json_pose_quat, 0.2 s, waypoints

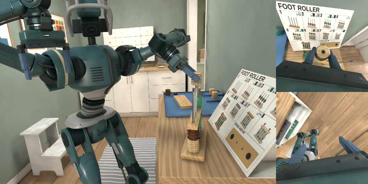R 259 -326 345, 0 0 -100, 0 -100 0, 110. L 527 120 269, 68 26 -68, 35 -94 0, 40. Base. Camera 841 -560 408, -66 71 -25, 74 67 -7
{"right": {"position": [0.259, -0.326, 0.345], "rotation": [0.000, -1.000, 0.000, 0.000], "gripper": 0.110}, "left": {"position": [0.527, 0.120, 0.269], "rotation": [0.071, -0.903, -0.163, -0.391], "gripper": 0.040}, "base": [0.000, 0.000, 0.000]}

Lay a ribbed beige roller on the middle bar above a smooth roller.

{"left": {"position": [0.527, 0.120, 0.265], "gripper": 0.031}}
